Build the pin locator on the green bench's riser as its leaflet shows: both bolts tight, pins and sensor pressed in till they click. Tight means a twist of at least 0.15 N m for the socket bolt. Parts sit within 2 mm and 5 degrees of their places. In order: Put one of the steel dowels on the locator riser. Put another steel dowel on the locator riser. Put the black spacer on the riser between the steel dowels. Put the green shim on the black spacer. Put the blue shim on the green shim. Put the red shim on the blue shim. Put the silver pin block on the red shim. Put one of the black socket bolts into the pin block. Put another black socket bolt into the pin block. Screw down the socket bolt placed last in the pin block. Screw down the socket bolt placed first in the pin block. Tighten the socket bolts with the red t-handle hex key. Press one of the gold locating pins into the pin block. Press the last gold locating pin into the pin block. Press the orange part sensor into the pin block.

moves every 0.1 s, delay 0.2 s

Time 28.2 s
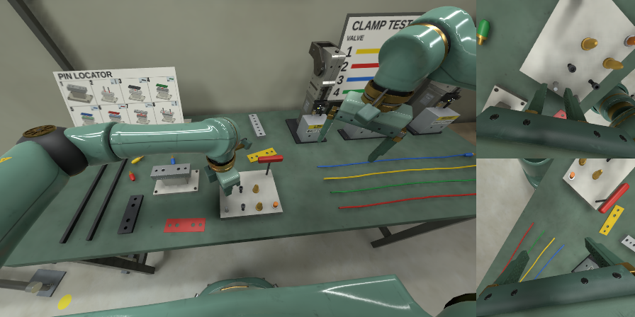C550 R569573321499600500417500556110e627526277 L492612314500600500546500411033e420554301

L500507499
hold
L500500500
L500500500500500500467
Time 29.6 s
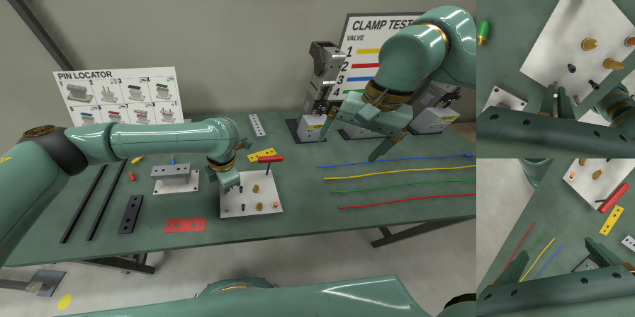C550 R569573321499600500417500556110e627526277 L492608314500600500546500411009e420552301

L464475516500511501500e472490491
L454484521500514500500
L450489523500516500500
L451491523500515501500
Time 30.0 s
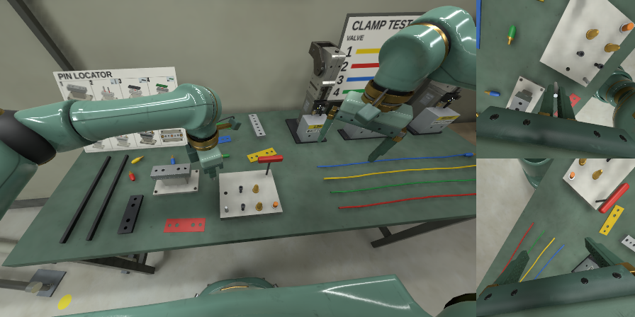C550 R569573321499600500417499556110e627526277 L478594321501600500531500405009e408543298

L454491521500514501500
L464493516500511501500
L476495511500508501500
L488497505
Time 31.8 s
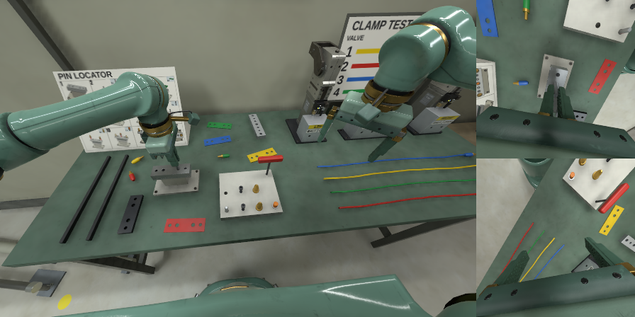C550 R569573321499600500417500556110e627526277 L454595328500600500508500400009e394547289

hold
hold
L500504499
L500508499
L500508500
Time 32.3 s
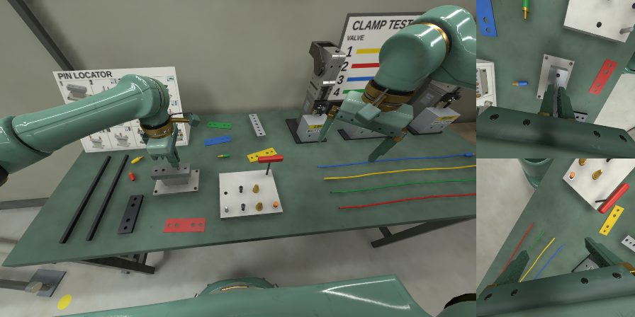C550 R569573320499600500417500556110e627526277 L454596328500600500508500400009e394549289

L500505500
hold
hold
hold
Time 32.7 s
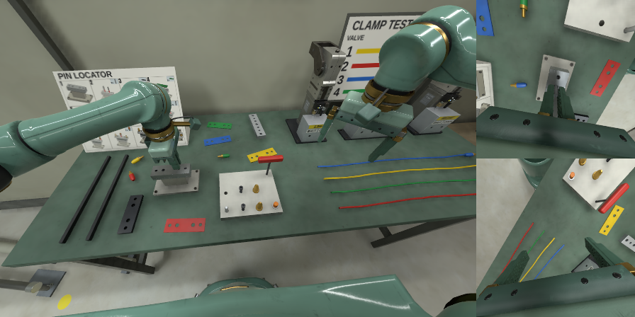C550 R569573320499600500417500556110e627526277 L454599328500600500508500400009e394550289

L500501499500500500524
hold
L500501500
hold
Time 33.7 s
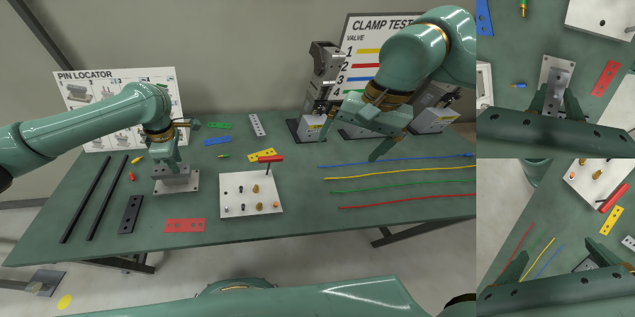C550 R569573320499600500417500556110e627526277 L454599328500600500508500400033e394549289

L524489482
L536503474
L544515468
L547520466500500499500
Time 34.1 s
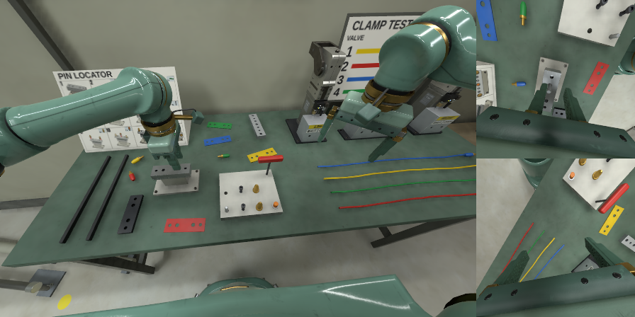C550 R569573320499600500417500556110e627526277 L459592324500600500508500400033e396544291

L546521466e531515514
L545521466e535516514
L542519468e536514512
L533514476e529511509
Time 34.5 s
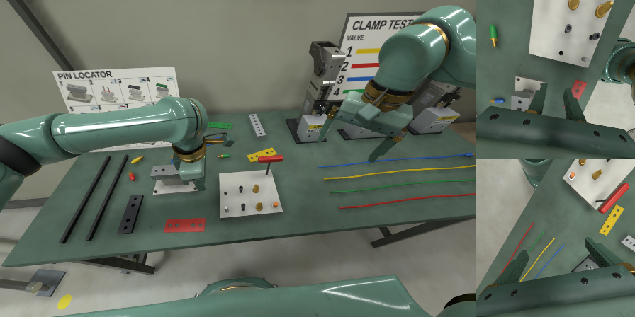C550 R569573321499600500417500556110e627526277 L481601308500600500508500400033e411550299

L522509483
L511505491
hold
hold
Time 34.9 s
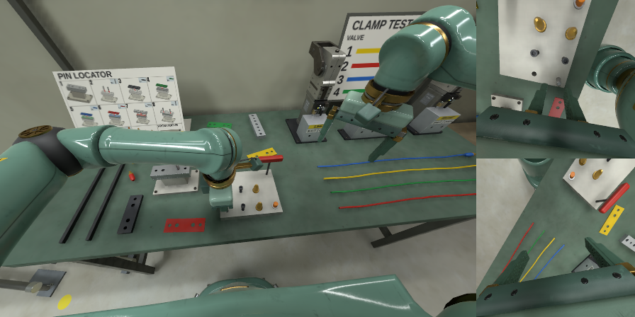C550 R569573320499600500417500556110e627526277 L493606299500600500508500400033e421553301

hold
L499506500
L499512500
L499515500
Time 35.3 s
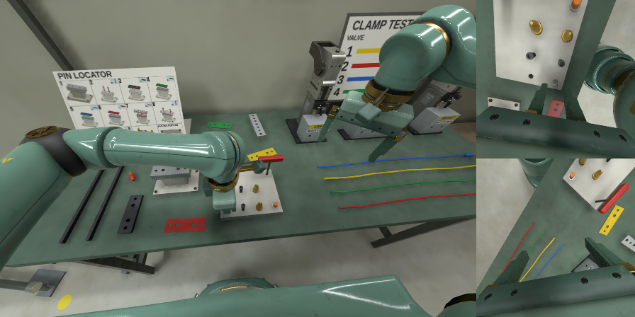C550 R569573320499600500417500556110e627526277 L494606298500600500508500400033e421553301

L499514499
L500512499
L500511499
L500507500
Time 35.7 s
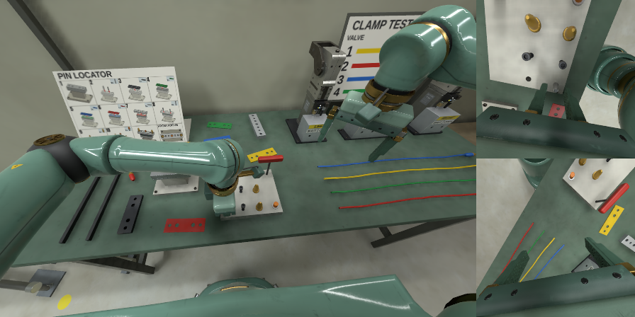C550 R569573320499600500417500556110e627526277 L493613298500600500508500400033e420558300

hold
hold
L500499499500500500467
hold
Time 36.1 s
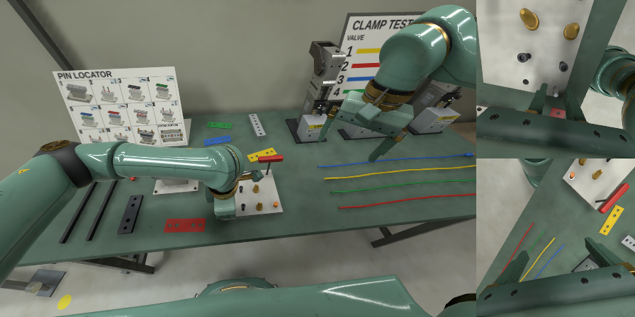C550 R569573320499600500417500556110e627526277 L493615299500600500508500400033e420560299

hold
hold
hold
hold
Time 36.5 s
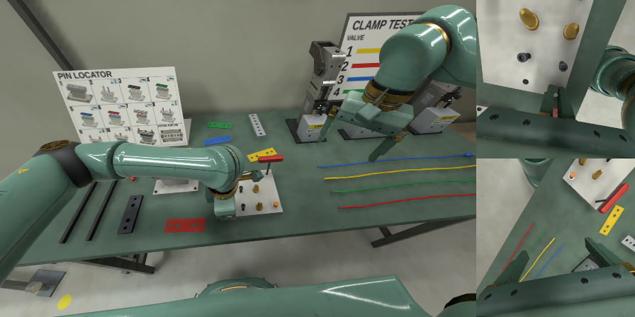C550 R569573320499600500417500556110e627526277 L493615298500600500508500400009e420560299

L500486500
L498473501
L488465507e488476502
L476464514
L463468522
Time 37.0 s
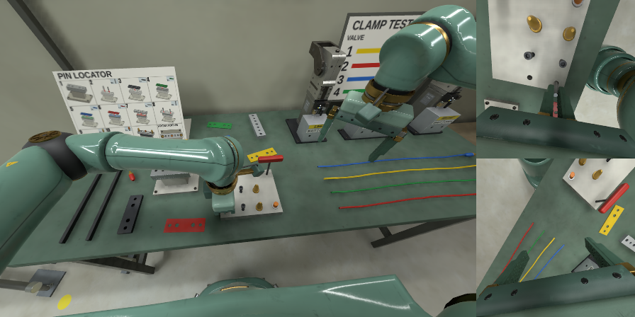C550 R569573320499600500417500556110e627526277 L492608299500600500508500400009e420555300

L455474527
L451477530
L450477530
L449477530e470490481
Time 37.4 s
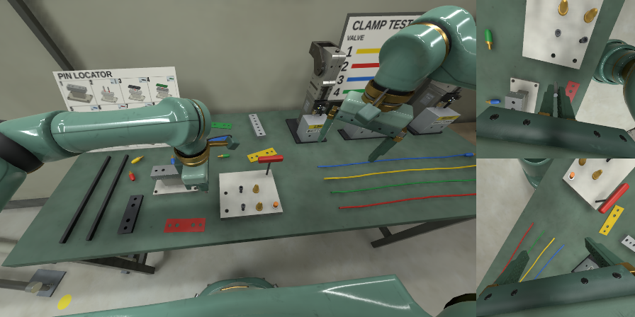C550 R569573320499600500417500556110e627526277 L476595309501600500508500400009e407546297

L450477530e474492482
L452481529
L456486527
L466500520
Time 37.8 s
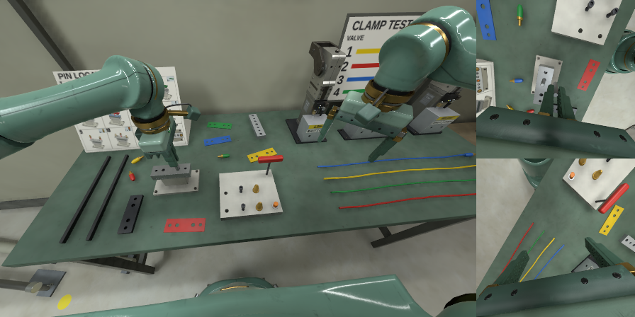C550 R569573320499600500417500556110e627526277 L453584324501600500508500400009e391540288

L478514512
L489521506
L496521503
L499513500
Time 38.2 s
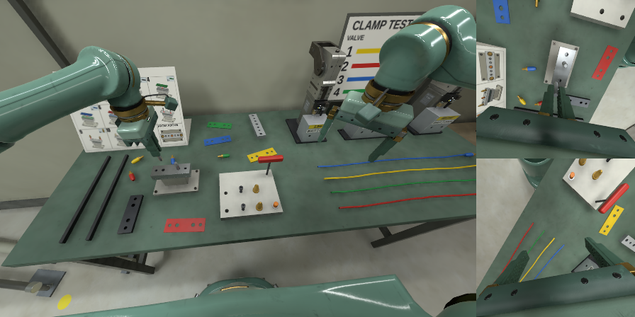C550 R569573320499600500417500556110e627526277 L443587331500600500508500400009e388542285

hold
hold
hold
hold
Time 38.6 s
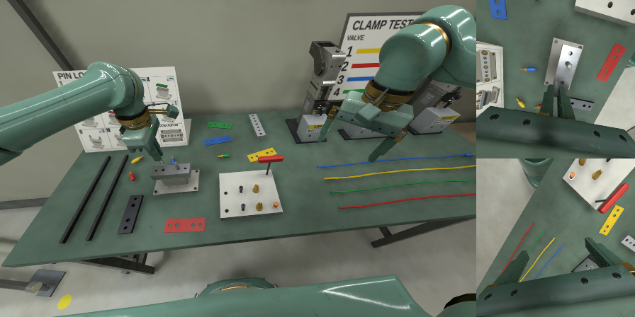C550 R569573320499600500417500556110e627526277 L442592331500600500508500400009e387546284

hold
L501503493
L502506486
L502507489
L500506496
L500506499
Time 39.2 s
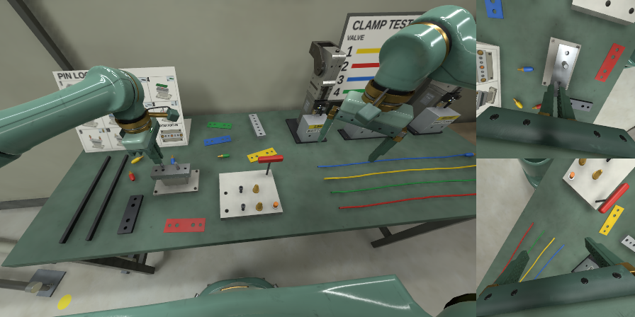C550 R569573320499600500417500556110e627526277 L442593328500600500508500400009e386546283

L500505499
L501504500500500500500
L501501500
hold
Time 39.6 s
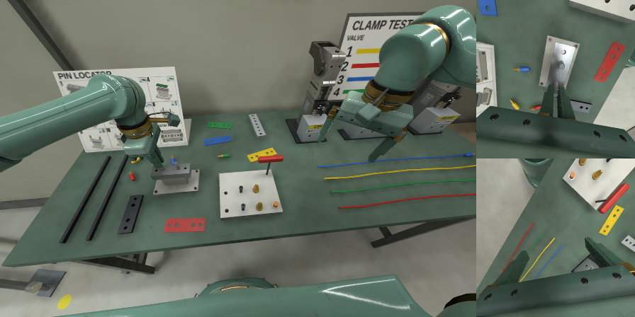C550 R569573320499600500417500556110e627526277 L442596327500600500508500400009e386548282

hold
L500504500
L500508500
L500508500
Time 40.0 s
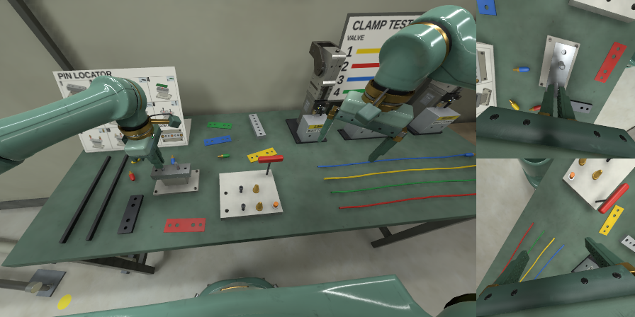C550 R569573320499600500417500556110e627526277 L443596327500600500508500400009e386548282

L500505500
L500502500
hold
hold
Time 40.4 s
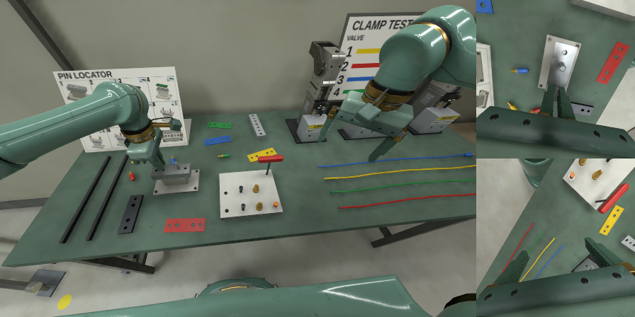C550 R569573320499600500417500556110e627526277 L442599327500600500508500400009e386550282

L500502500500500500524
hold
hold
hold
hold
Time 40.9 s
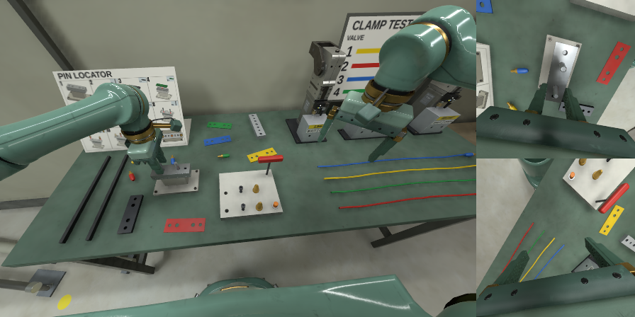C550 R569573320499600500417500556110e627526277 L442599327500600500508500400033e386550282

hold
L500487500
L499475499500502500528
L496474494500509500500
L492481488500517500500
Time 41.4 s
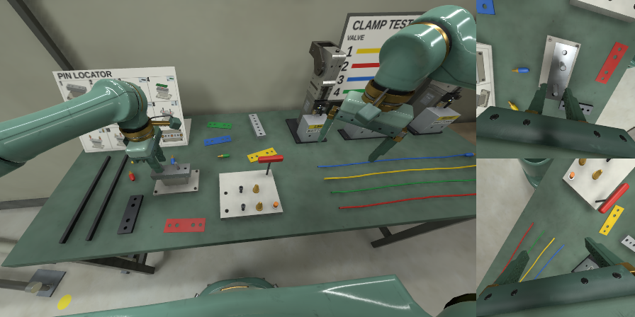C550 R569573320499600500417500556110e627526277 L442596327500600500508500400033e386549282

L487493483500526500500e488505486
L484503480500533500500
L483508478499535500500
L483509477499535500500
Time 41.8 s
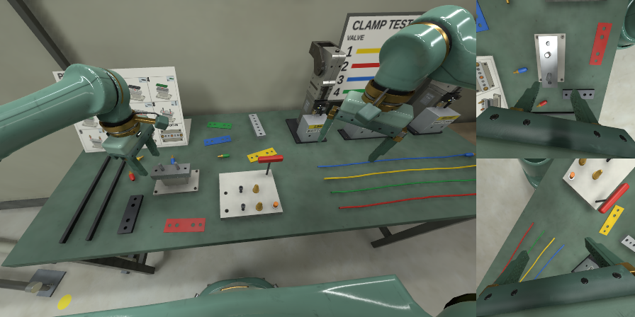C550 R569573320499600500417500556110e627526277 L438590322500600500478500402061e382546279

L483509478500535500500
L483508478500535500500
L483508478500535500500
L483509478499535501500
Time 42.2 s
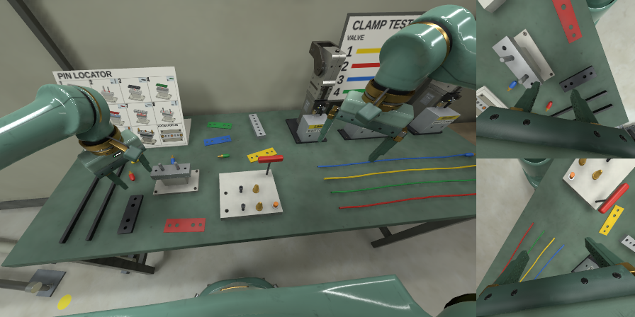C550 R569573320499600500417499556110e627526277 L431594313500600500432501427061e375551269

L484511479499533501500
L485514480500531500500
L489521485500523500500
L493526490500515500500
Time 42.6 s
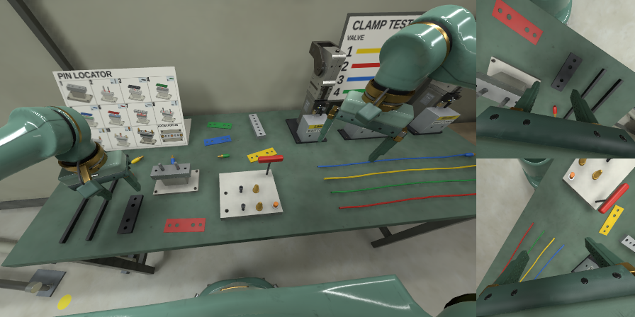C550 R569573320499600500417499556110e627526277 L423598304500600500405500470061e370554258

L497527495500508500500e501514490
L499522498500503500500e502513494
L499513499
hold
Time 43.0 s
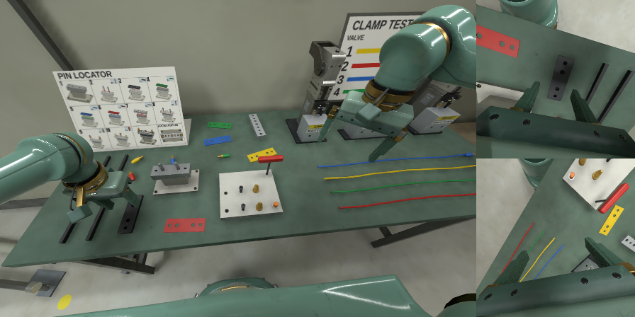C550 R569573320499600500417500556110e627526277 L421609300500600500401500489061e368558250

L500500500
hold
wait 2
L496510499499501500500
L492520498498502500500
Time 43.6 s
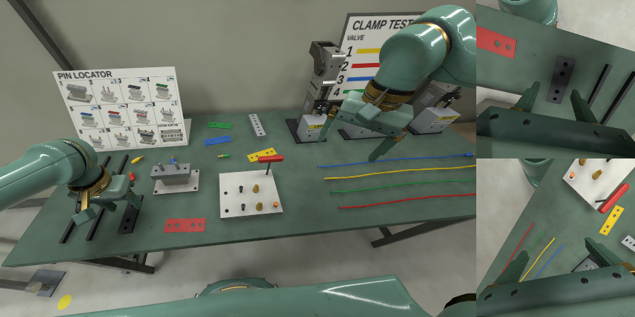C550 R569573320499600500417500556110e627526277 L420611300500600500401500489061e369560249

L494524497498502499500
L497521498
L499516499
L500511499
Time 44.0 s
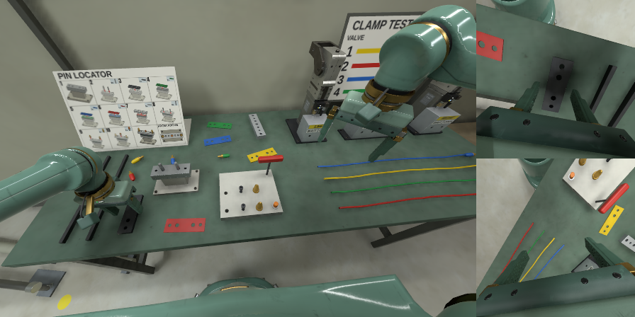C550 R569573320499600500417500556110e627526277 L418621300501600498400500492061e369563247

L500505499
hold
hold
hold
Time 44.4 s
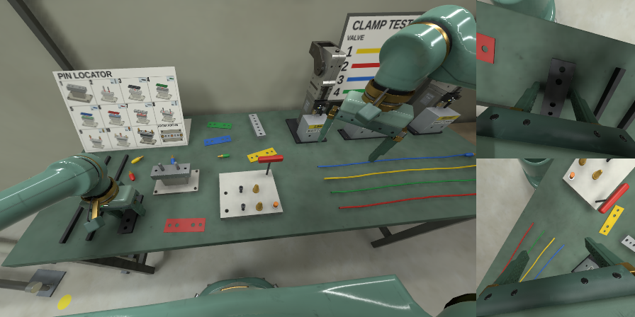C550 R569573320499600500417500556110e627526277 L418624300501600498400501492061e369564247

L500499500500500500460
L500499500500500500460
L500499500500500500460
L500499500500500500490
L500499500500500500490
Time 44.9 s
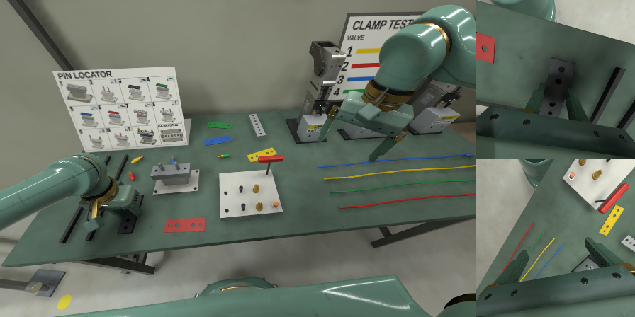C550 R569573320499600500417500556110e627526277 L418623300501600498400501492039e369564247

L500499500500500500490
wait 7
L500499499
L500498499
hold
hold
hold
L501485500
L501471500
L503459502500497501500
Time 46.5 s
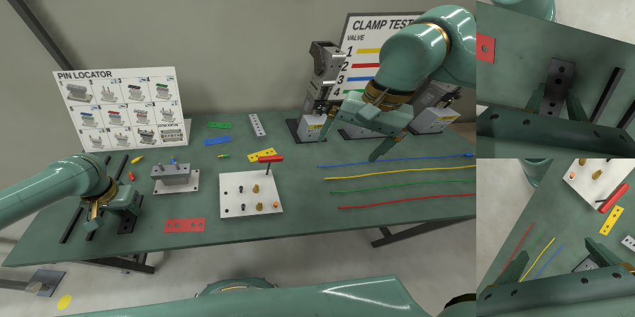C550 R569573320499600500417500556110e627526277 L418623299501600498400501492040e369563247

L505453505500493501500
L511457512500485500500
L517467519500477500500
L522476525500470501500
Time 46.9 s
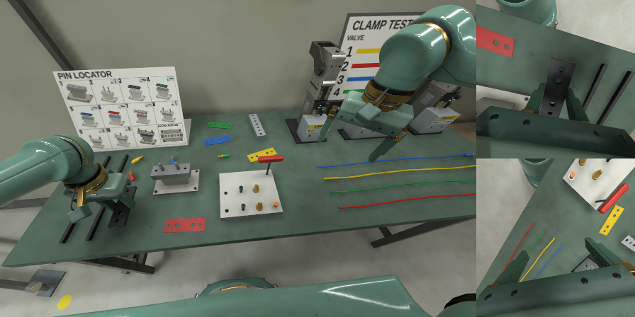C550 R569573320499600500417500556110e627526277 L419608301500600498401500487040e368558250

L525482529501466501500
L526484529501464501500
L526484529501464500500
L525484529501464500500
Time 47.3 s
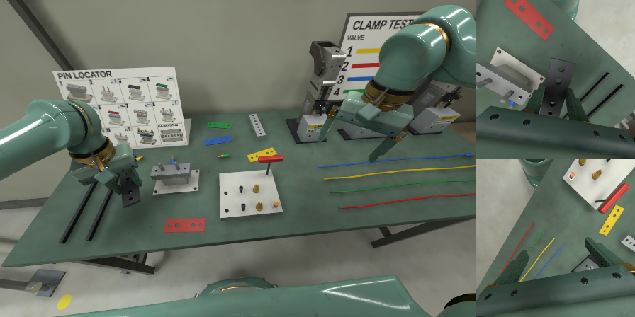C550 R569573320500600500417500556110e627526277 L429596312500600498418499442040e376553269

L525485529501464501500
L526485529501464501500
L526485528502464500500
L524489526502467500500
